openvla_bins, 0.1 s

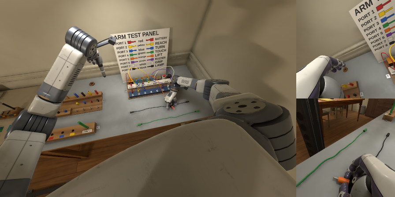R 195 76 836, 28 83 49, -84 45 -29, 2, tips 18 34 106, 19 57 108, 6 44 67, -9 41 60, -21 40 54. L -255 -166 565, 0 54 84, 46 75 -48, 96, tips 15 12 123, 21 -106 124, 4 -106 125, -13 -107 122, -28 -104 102. Base. Camera 741, 0 -54 -84

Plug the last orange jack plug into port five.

128 125 124 128 128 128 0 128 128 128 128 128 128 128 128 128 128 128 128 128 128 128 128 128 128 128 128 128 255 128 128 128 128 128 128 128 128 128 128 128 128 128 128 128 128 128 128
